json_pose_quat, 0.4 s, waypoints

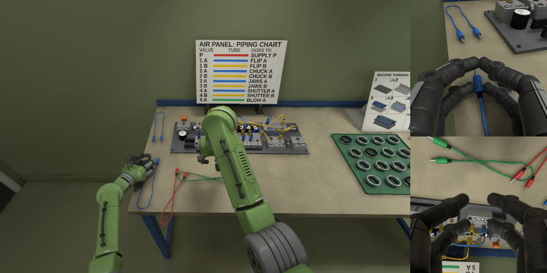R 578 -21 159, 34 6 -94, -18 98 0, 21, tips 19 -19 147, 18 18 147, -18 19 146, -18 -19 147. L 664 257 27, 90 -25 -36, -27 -96 0, 0, tips 18 6 146, 18 -6 146, -18 -12 146, -18 13 147. Base. Head 0 46. Camera 114 1 741, 70 0 -72, 0 -100 0
{"right": {"position": [0.578, -0.021, 0.159], "rotation": [0.172, -0.090, 0.981, 0.016], "gripper": 0.021, "thumb": [0.019, -0.019, 0.147], "index": [0.018, 0.018, 0.147], "middle": [-0.018, 0.019, 0.146], "ring": [-0.018, -0.019, 0.147]}, "left": {"position": [0.664, 0.257, 0.027], "rotation": [0.076, 0.816, -0.113, 0.562], "gripper": 0.000, "thumb": [0.018, 0.006, 0.146], "index": [0.018, -0.006, 0.146], "middle": [-0.018, -0.012, 0.146], "ring": [-0.018, 0.013, 0.147]}, "base": [0.000, 0.000, 0.000], "head": [0.000, 0.798]}

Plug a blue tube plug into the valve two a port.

{"right": {"ring": [-0.018, -0.019, 0.146]}, "left": {"position": [0.664, 0.256, 0.033], "rotation": [0.078, 0.814, -0.117, 0.564], "gripper": 0.001, "thumb": [0.018, 0.003, 0.144], "index": [0.018, -0.002, 0.144], "middle": [-0.018, -0.004, 0.144], "ring": [-0.018, 0.005, 0.144]}}
